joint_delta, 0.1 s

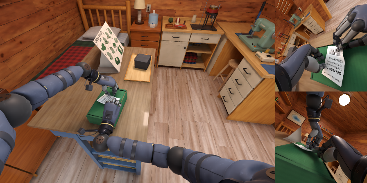R joints 27 -2 -68 79 111 87 -86, 570 22 100, 80 -24 -54, 49 -26 84, 0, tips 15 40 124, 22 50 125, 4 51 125, -13 47 122, -28 49 109. L joints 80 12 -98 44 124 -54 -71, 659 26 89, 7 0 -100, -6 100 0, 13, tips 14 -33 124, 21 -60 125, 4 -60 125, -12 -61 122, -27 -63 109. Torso joints 760. Base. Head -12 46. Camera 126 -18 633, 68 -15 -72, -22 -98 0

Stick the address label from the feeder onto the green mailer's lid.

R501499500498501499501500t502516494i499491496m500496498r500501500l500500500 L504506504504498494501525t497519501i500489500m500490500r500492499l499489500 B500500500
